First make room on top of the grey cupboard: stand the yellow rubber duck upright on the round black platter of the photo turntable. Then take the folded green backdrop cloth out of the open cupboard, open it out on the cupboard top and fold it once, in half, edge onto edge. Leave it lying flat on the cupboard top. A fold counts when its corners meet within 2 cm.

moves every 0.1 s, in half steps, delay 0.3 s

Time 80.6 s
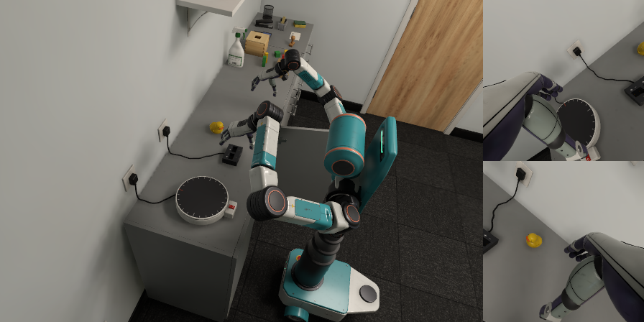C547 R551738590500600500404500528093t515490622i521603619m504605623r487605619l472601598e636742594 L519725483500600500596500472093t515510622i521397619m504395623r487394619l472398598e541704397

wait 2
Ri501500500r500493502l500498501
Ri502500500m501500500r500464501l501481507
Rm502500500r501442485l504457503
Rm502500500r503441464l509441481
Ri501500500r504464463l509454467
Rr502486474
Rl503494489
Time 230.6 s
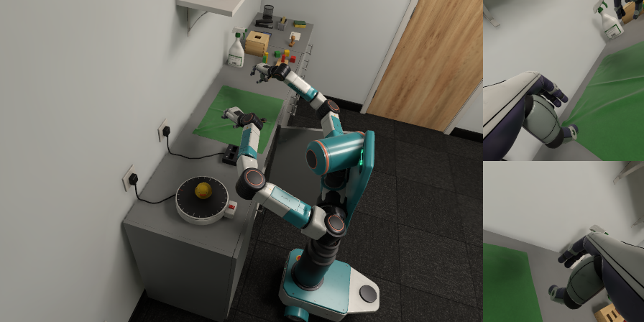C547 R547769665472591531447459574045t515518622i523578623m506578623r491531578l482532570e641766596 L516769565476591534547541422046t515483622i521422623m504421623r488421620l472420607e533744447

R554522488483530494500 L555522491483528494500e501498503
R554522488483532494500 L555522491483528494500e500504504
R554520488483532494500 L556522489484528496500e501506509
R553522490483530494500 L553524490484528496500e501510509
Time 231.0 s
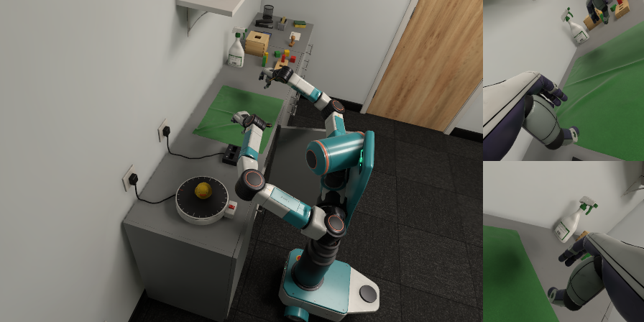C547 R560775663483595525464470589049t515515622i523579623m506580623r491531578l482532570e647765595 L528775563485596526530529409049t515485622i521420623m504420623r488420620l472418606e533744446

R553522490483530494500 L553522490482526495500
R556522489483530494500 L553522490482526495500
R553522490482530495500 L554522493485528494500e507500516
R551522490482530495500 L552522492485526494500e511488517
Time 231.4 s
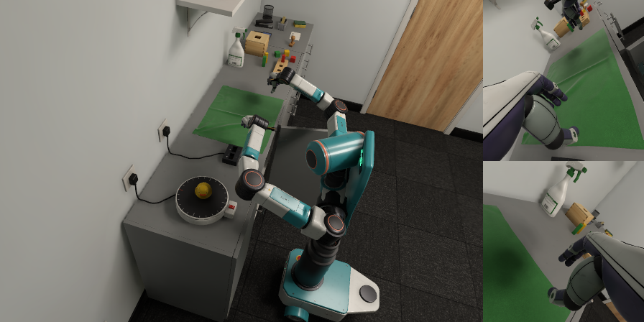C547 R572780660492598516486483598050t515515622i523579623m506580623r491531578l482532570e651764595 L540780560493598516511516402049t515485622i521420623m504420623r488420620l472418606e533745447

R550520492485528494500 L549520491484524496500e510496519
R537514493489520496500 L537514493488518498500
R521508495493510497500 L521508495493510497500
L510502497
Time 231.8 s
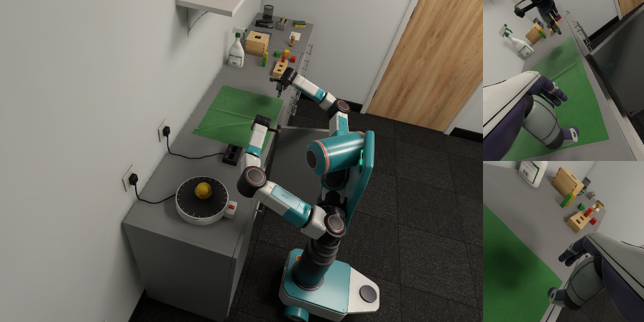C547 R584785657497600504509496600050t515515622i523579623m506580623r491531578l482532570e654763594 L552785558499600504491504400049t515485622i521420623m504420623r488420620l472418606e535745451

R503500499 L503500499500502500500
hold
hold
R500516500 L502516501
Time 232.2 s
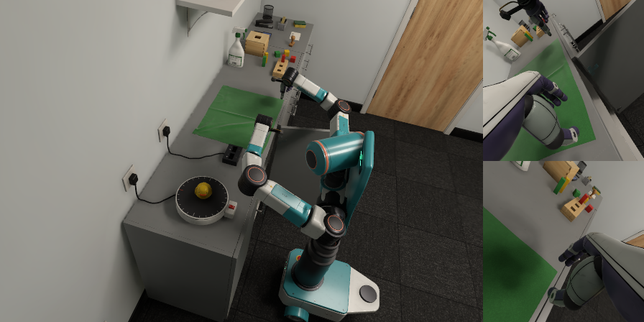C547 R588787656499600500516500599050t515515622i523579623m506580623r491531578l482532570e655763594 L557787557500600500484500401049t515485622i521420623m504420623r488420620l472418606e535746454

R498534499501502498500 L504534501
R496540499 L504542501
R497538497 L504540500
R499536497 L504536500500498500500
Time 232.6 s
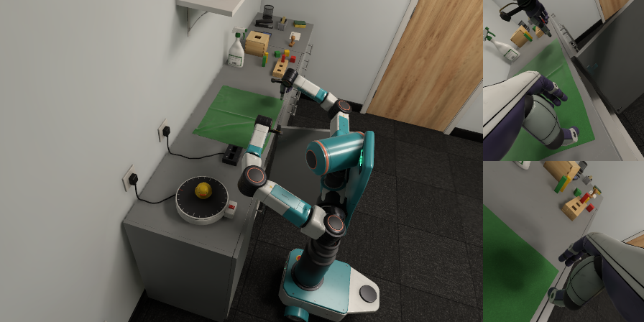C547 R588790656500600500516500599050t515515622i523579623m506580623r491531578l482532570e655763594 L557790557500600500484500401049t515485622i521420623m504420623r488420620l472418606e535747454

R500532500 L503532499e498510499
R500520500 L502518501e500502500
hold
hold
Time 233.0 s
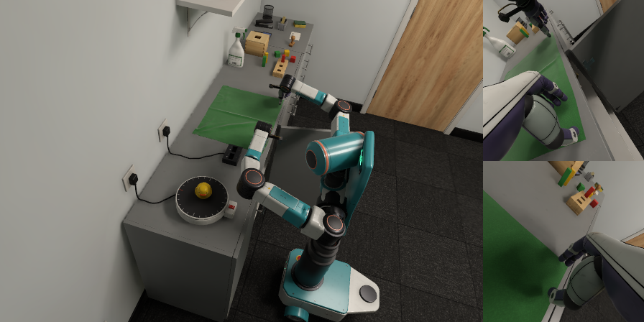C547 R587797656500600500517500599050t515515622i523579623m506580623r491531578l482532570e656763594 L557798557500600500484500401049t515485622i521420623m504420623r488420620l472418606e534752454

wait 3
R501502498 L501502498
R501504498
R500506500 L500502500
R500506500 L502502501
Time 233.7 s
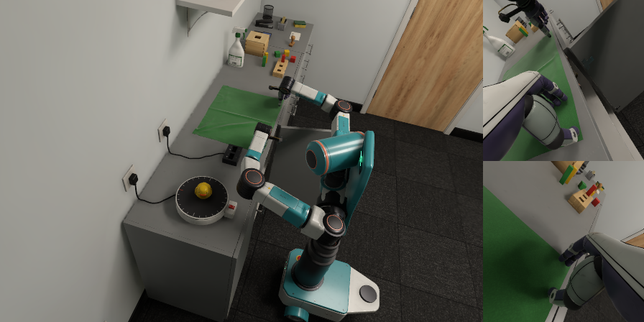C547 R587800656500600500517500599050t515515622i523579623m506580623r491531578l482532570e657763594 L557800557500600500484500401049t515485622i521420623m504420623r488420620l472418606e534752454

R500506500
R500508500 L500502500
L500502500
hold
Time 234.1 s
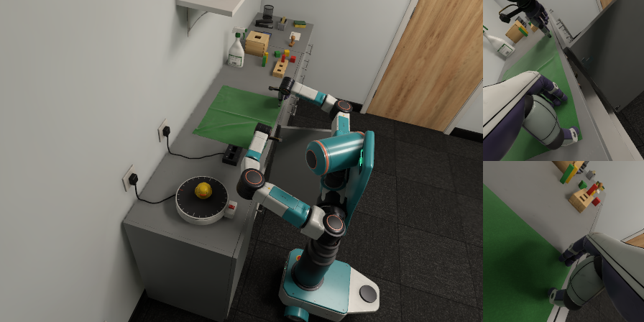C547 R587801656500600500517500599050t515515622i523579623m506580623r491531578l482532570e657763594 L557801557500600500485500401049t515485622i521420623m504420623r488420620l472418606e534752454

hold
L500500500
L500504500
L500506500
Rt501499500 L500506500
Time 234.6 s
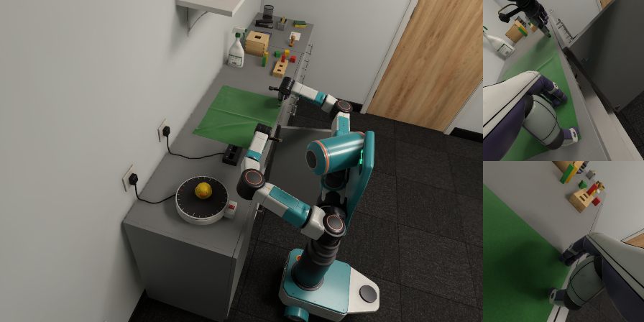C547 R587801656500600500517500599050t515515622i523579623m506580623r491531578l482532570e657763594 L558801557500600500484500401049t515485622i521420623m504420623r488420620l472418606e534752454

hold
Lt500501500
Rt501506500i500503500m500497500
Rt501515498i500498500m500493499r500499496l501499498
Rt502524495i499493500m500488498l501499496
Rt502523494i499491500m500489498r500499496
Rt501512497i500493499r500499496l501499496 L500506500
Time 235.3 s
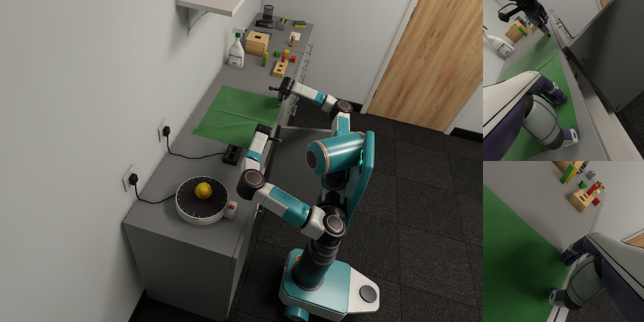C547 R587801656500600500517500599048t515517622i523581623m506579623r491531578l482532570e657763594 L558801557500600500485500401050t515485622i521420623m504420623r488420620l472418606e534753454

Rt498487504i501493499m500503501r500501503l499501505 Lm500501500r500501500l500501500
R499506497t498488505i501491499m500502502 L501506503t500497500i500504500m500504500r500505500l500504501
R498504495t499495504i501495500m500499502 Lt500496500m500505500
R498506495i500496500 L500506504i500504500m500505500r500505500
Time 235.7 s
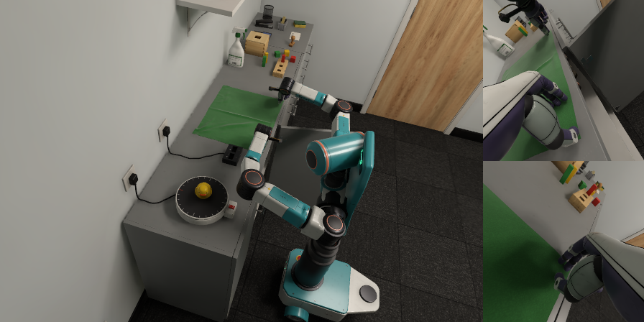C547 R587801656500600501517499599017t517539617i523573623m506567621r492530574l483531565e657763594 L558801557500600500485500401049t515485622i521420623m504420623r488420620l472418606e534753454

R498506495t500502501i500497500m500496500 L500506504i500506500m500505500r500505500l500504501
R498508495t500503500i500496500m500495500 L502506505t500497500i500506500m500504500r500505500l500505501
R498510495t500503500i500496500 L502506505i500507500m500504501r500506500l500505500
R500508496i500496500m500496501 L500506504t501496501i500507500m500504501r500506500l500505500
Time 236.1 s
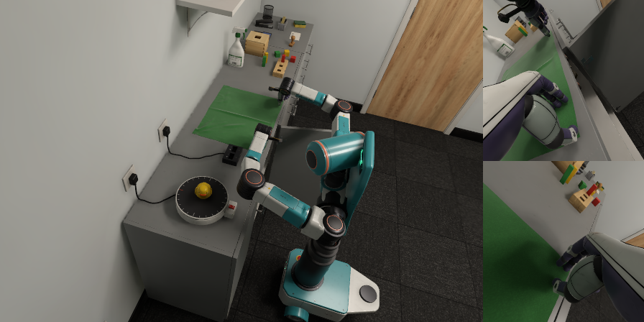C547 R587801655500600500517500599020t515532622i524567623m506568623r491532578l481532571e657763594 L558801558500600500484500401042t515482622i521425623m504425623r488425620l472422607e535753455

R500508496t501502501i500496500m500496501 L500506504t501496500i500507499m500505500r500506500l500505500
R500508496i500496499m500496500 L500508504t501495500i500507499m500506500r500506500l500507500
R498510495t500502501i500495499m500495500 L500508504t500495500i500506499m500505500r500506500
R498510495t500503500i500497499m500496500 L502508505t500495500i500502500m500505500r500506500l500506500
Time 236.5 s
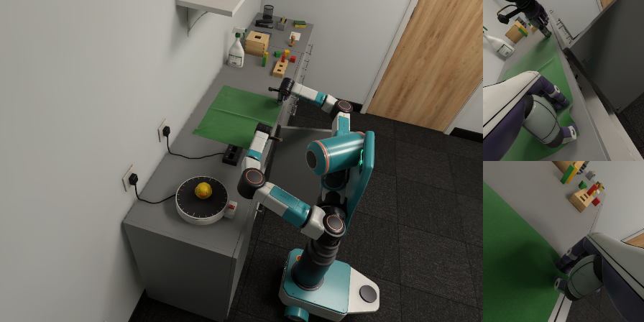C547 R587801655500600500517500599011t515536621i524562623m506562623r491532578l481532571e657763594 L558801559500600500485500401033t514480622i521433623m504430623r488433620l472429608e535753455

R498510495i500501500m500496500 L502508505t500495500i500501500m500505500r500506500
R500510496t501502501i500498500m500496501 L502508505t501495500i500502500m500505500r500506500l500504500
R500508496t501502501i500501501 L500508504t501495500i500503499m500505500r500506500l500504500
R498510495t500503500m500501500 L500508504t501495500i500504499m500505500r500506500l500504500
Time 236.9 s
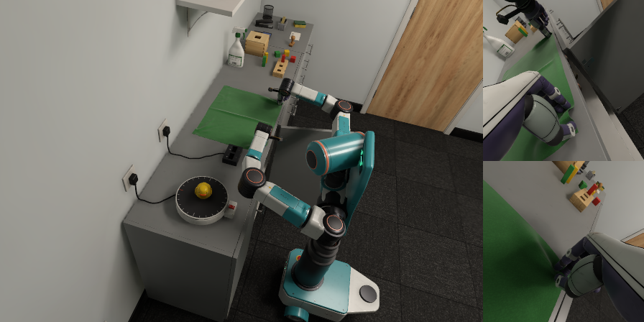C547 R587801653500600500517500599001t514540621i524558622m506555622r491532578l481532571e657763594 L558801560500600500485500401022t514475622i521439622m504437623r488441620l472437608e535753456

R498510495t500505499i499498499 L500508504t501494500m500505500r500506500l500504500
R498510495t500505500i499494499 L500508504t501494500i500498500m500505500r500505500l500505499
R498508495i500498500 L500508504t500494500m500505500l500505499
Rt500499500i500501500 L500508504t500494500m500505500l501505499
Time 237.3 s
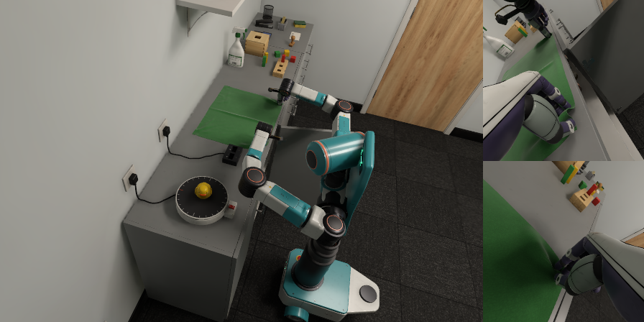C547 R586801653500600501517499599001t515542622i524560622m506555623r491532578l481532571e658763593 L559801561500600500484500401013t514471622i521443622m504444623r488448620l472441608e536753457

Ri500498499 Lt500494500i500498501m500505500l501500500
Ri499495499 Lt500494500i500498501l500501500
Ri500497499m500499500 Lt501494500i500500501l500503499
Ri500502501 Lt501494500i500502500
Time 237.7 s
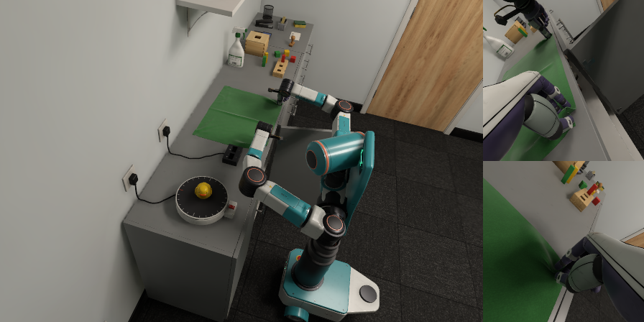C547 R586801652500600500517500599000t514543622i524559622m506557623r491532578l481532571e658763593 L559801562500600500484500401004t515464622i521440622m504450623r488452620l472448607e536753458

Ri500499500 Lt501493499i500504499
Ri500495499 Lt500492499i500505499
Lt500497499
Ri499494499
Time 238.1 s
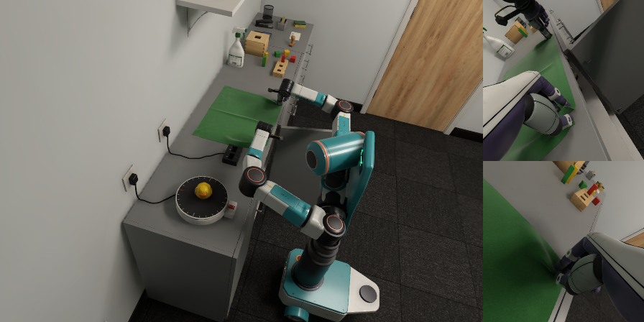C547 R586801652500600500517500599000t514542622i524558622m506556623r491532578l481532571e658763593 L559801561500600500484500401001t515462623i521440622m503450624r488452620l473450606e536753458

Ri499494498 Li500504499
Rt502514494i498492498m499492497r500499498l501500499 Li500505499
Rt505529484i496486494m499484492r500499496l502499496 Li500505499
R500504500t508540472i493479490m498478487 L500506500i500505498
R500484500t508540472r500499496l502499496 L500488500i500505498
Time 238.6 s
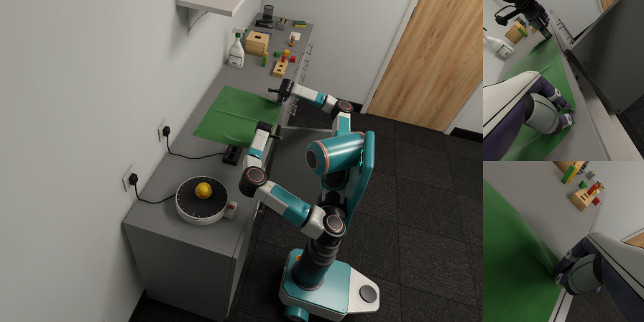C547 R586801652500600500517500599000t514542622i524553621m506556623r491532578l481532571e658763593 L559801561500600500484500401000t515461623i521445621m503450624r488452620l473451606e536753458

R499462502i492482491r500499496l502500496 L498466499500502500500t502480492i499509497m501507497
R498448499i493481490m499480487r500499496l501500496 L498448499t505465481i498516493m502511494
R498444499500498500500i493480490m498479487r500499496l501499496 L496444500502500501500t508457471i497522489m502514492
R495444502501496503500r500499496l500499496 L493444502501498503500t508457470i498523488m503514492e507468498
